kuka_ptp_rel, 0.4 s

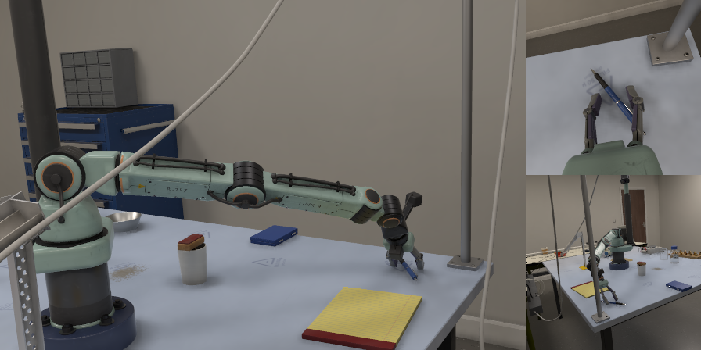R joints 7 95 39 23 -2 43 112, 630 116 769, 42 56 -72, 80 -60 0, 42. Camera 141 -987 1211, 18 96 -20, 98 -19 -6

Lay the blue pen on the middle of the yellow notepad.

PTP_REL {A1 0.06, A2 -0.12, A3 -0.01, A4 0.39, A5 0.06, A6 -0.30, A7 0.03}
GRIP(0.3)
